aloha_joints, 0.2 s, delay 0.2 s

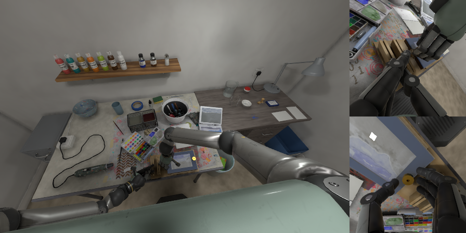R joints 44 11 -84 74 -69 -41 5, 404 -6 50, 1 1 -100, -72 69 0, 36, tips 0 -28 145, 23 26 146, 0 26 147, -23 26 146. L joints 23 49 -105 93 34 3 160, 359 101 75, 56 -69 -46, -54 -72 43, 0, tips 0 -22 143, 23 -3 154, 0 -32 158, -23 -9 155. Torso joints 908. Base. Head -9 52. Camera 127 -10 888, 61 -9 -78, -15 -99 0
[0.410, 0.852, -1.831, 1.616, 0.596, 0.059, 2.799, 0.00, 0.000, -0.022, 0.143, 0.023, -0.003, 0.154, 0.000, -0.032, 0.158, -0.023, -0.009, 0.155, 0.766, 0.201, -1.463, 1.294, -1.203, -0.724, 0.095, 0.29, 0.000, -0.028, 0.145, 0.023, 0.026, 0.146, 0.000, 0.026, 0.147, -0.023, 0.026, 0.146, 0.908, 0.000, 0.000, 0.000, -0.151, 0.899]

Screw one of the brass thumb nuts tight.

[0.409, 0.848, -1.832, 1.608, 0.592, 0.057, 2.799, 0.00, 0.000, -0.037, 0.132, 0.023, -0.009, 0.156, 0.000, -0.015, 0.156, -0.023, -0.025, 0.158, 0.898, 0.185, -1.678, 1.312, -1.135, -0.569, -0.638, 0.29, 0.000, -0.028, 0.145, 0.023, 0.026, 0.146, 0.000, 0.026, 0.147, -0.023, 0.026, 0.146, 0.907, 0.000, 0.000, 0.000, -0.153, 0.899]
